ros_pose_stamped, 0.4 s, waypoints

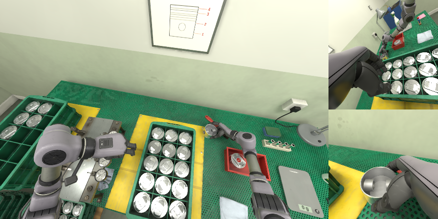R 541 -325 38, 1 67 -74, 100 -2 0, 76, tips 14 2 125, 25 94 126, 5 93 125, -11 40 60, -27 38 55. L 330 150 333, 5 -17 -98, -26 95 -18, 28, tips 15 -26 125, 22 -69 125, 5 -68 125, -11 -40 66, -27 -38 59. Base. Head 0 58. Camera 229 0 829, 53 0 -85, 0 -100 0
right_pose: {position: {x: 0.5406, y: -0.3254, z: 0.0377}, orientation: {x: -0.667, y: -0.654, z: -0.254, w: 0.252}}
right_gripper: {position: 0.0764}
right_thumb: {thumb_x: 0.0139, thumb_y: 0.0023, thumb_z: 0.1246}
right_index: {index_x: 0.0248, index_y: 0.0940, index_z: 0.1256}
right_middle: {middle_x: 0.0050, middle_y: 0.0935, middle_z: 0.1252}
right_ring: {ring_x: -0.0114, ring_y: 0.0399, ring_z: 0.0604}
right_little: {little_x: -0.0272, little_y: 0.0377, little_z: 0.0548}
left_pose: {position: {x: 0.3301, y: 0.1504, z: 0.3331}, orientation: {x: -0.131, y: 0.987, z: -0.087, w: 0.013}}
left_gripper: {position: 0.0279}
left_thumb: {thumb_x: 0.0149, thumb_y: -0.0256, thumb_z: 0.1246}
left_index: {index_x: 0.0224, index_y: -0.0687, index_z: 0.1250}
left_middle: {middle_x: 0.0050, middle_y: -0.0683, middle_z: 0.1254}
left_ring: {ring_x: -0.0113, ring_y: -0.0398, ring_z: 0.0661}
left_little: {little_x: -0.0270, little_y: -0.0376, little_z: 0.0592}
base: {forward: 0.0000, left: 0.0000, turn_left: 0.000}
head: {pan: -0.002, tilt: 1.013}

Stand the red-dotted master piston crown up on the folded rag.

right_pose: {position: {x: 0.5404, y: -0.3261, z: 0.0512}, orientation: {x: -0.666, y: -0.654, z: -0.255, w: 0.251}}
right_gripper: {position: 0.0616}
right_thumb: {thumb_x: 0.0174, thumb_y: 0.0452, thumb_z: 0.1179}
right_index: {index_x: 0.0229, index_y: 0.0736, index_z: 0.1258}
right_middle: {middle_x: 0.0050, middle_y: 0.0725, middle_z: 0.1226}
right_ring: {ring_x: -0.0114, ring_y: 0.0410, ring_z: 0.0574}
right_little: {little_x: -0.0271, little_y: 0.0387, little_z: 0.0528}
left_pose: {position: {x: 0.3302, y: 0.1503, z: 0.3332}, orientation: {x: -0.131, y: 0.987, z: -0.087, w: 0.013}}
left_gripper: {position: 0.0277}
left_thumb: {thumb_x: 0.0153, thumb_y: -0.0260, thumb_z: 0.1243}
left_index: {index_x: 0.0226, index_y: -0.0687, index_z: 0.1250}
left_middle: {middle_x: 0.0050, middle_y: -0.0683, middle_z: 0.1255}
left_ring: {ring_x: -0.0114, ring_y: -0.0400, ring_z: 0.0654}
left_little: {little_x: -0.0272, little_y: -0.0377, little_z: 0.0590}
base: {forward: -0.0002, left: 0.0002, turn_left: 0.000}
head: {pan: 0.001, tilt: 1.012}
